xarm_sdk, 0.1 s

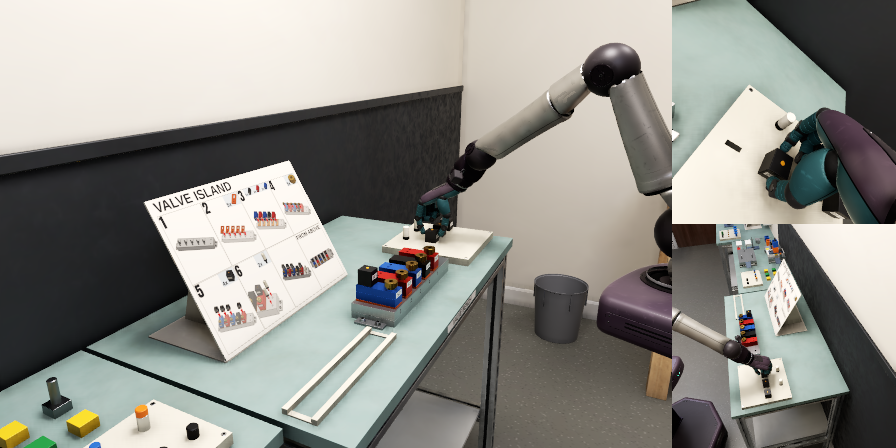R 602 138 49, 0 0 -100, 92 39 0, 20, tips 15 23 125, 15 72 125, 6 43 74, -10 40 66, -22 39 60. Base. Camera -296 1109 472, 77 -56 -29, -60 -80 -3
arm.set_servo_cartesian([601.6, 138.2, 48.5, 179.9, 0.0, 113.2])
arm.set_gripper_position(174)
arm.move_thumb(15.2, 23.3, 124.6)
arm.move_index(15.3, 72.3, 125.2)
arm.move_middle(6.3, 43.5, 74.1)
arm.move_ring(-9.9, 40.1, 66.1)
arm.move_little(-21.6, 39.3, 59.6)
base.move(0.0, 0.0, 0.0)

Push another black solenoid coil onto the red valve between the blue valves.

arm.set_servo_cartesian([602.0, 138.1, 44.6, 179.7, 0.1, 113.2])
arm.set_gripper_position(124)
arm.move_thumb(15.2, 27.6, 124.6)
arm.move_index(15.3, 68.4, 125.2)
arm.move_middle(6.2, 43.6, 73.7)
arm.move_ring(-9.9, 40.2, 65.5)
arm.move_little(-21.4, 39.6, 58.9)
base.move(0.1, 0.2, 0.0)
